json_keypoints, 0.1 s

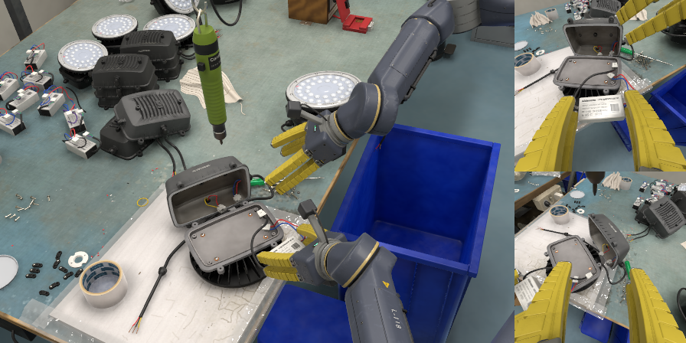R 622 243 173, 66 39 -64, 51 -86 0, 88. L 518 359 101, 80 -18 -57, -22 -98 0, 77. Camera 80 889 964, 49 -53 -69, -78 -62 -8
{"right": {"points": [542.8, 196.7, 249.8, 595.1, 289.8, 172.9, 649.7, 196.5, 173.0]}, "left": {"points": [421.8, 380.1, 169.8, 507.2, 311.6, 100.7, 528.2, 406.2, 101.0]}}

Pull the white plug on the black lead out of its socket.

{"right": {"points": [542.8, 196.7, 249.8, 595.2, 289.6, 172.9, 649.6, 196.7, 173.0]}, "left": {"points": [421.7, 380.0, 170.1, 509.6, 322.6, 101.1, 525.7, 395.0, 101.3]}}
